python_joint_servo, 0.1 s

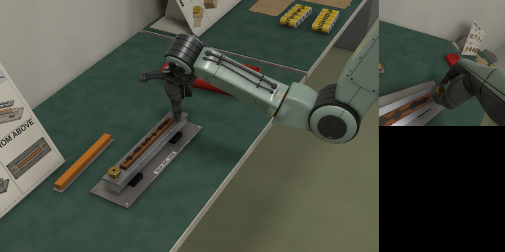R joints -25 15 95 -32 -90 55, 620 146 922, 0 0 -100, 81 -58 0, 10, tips 20 35 148, 21 76 150, 8 52 86, -13 48 76. Torso joints 740. Camera -263 871 1737, 60 -52 -61, -68 -74 -4
arm.servo_j([-0.441, 0.258, 1.660, -0.557, -1.570, 0.962])
arm.gripper.move(0.010)
arm.move_thumb(0.020, 0.035, 0.148)
arm.move_index(0.021, 0.076, 0.150)
arm.move_middle(0.008, 0.052, 0.086)
arm.move_ring(-0.013, 0.048, 0.076)
torso.move(0.740)

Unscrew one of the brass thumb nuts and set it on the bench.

arm.servo_j([-0.439, 0.255, 1.665, -0.553, -1.566, 0.953])
arm.gripper.move(0.000)
arm.move_thumb(0.021, 0.050, 0.145)
arm.move_index(0.023, 0.062, 0.146)
arm.move_middle(0.008, 0.052, 0.082)
arm.move_ring(-0.013, 0.048, 0.074)
